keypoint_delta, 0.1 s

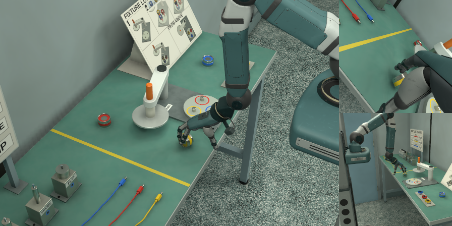R 87 1091 1085, 0 100 0, -97 0 26, 96, tips 15 -12 123, 21 101 126, 4 106 125. Base. Camera 1989, 0 66 75, 100 1 0

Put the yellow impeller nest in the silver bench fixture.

R506496506499500498500500502t500500499i500504498m500501500 B500500500
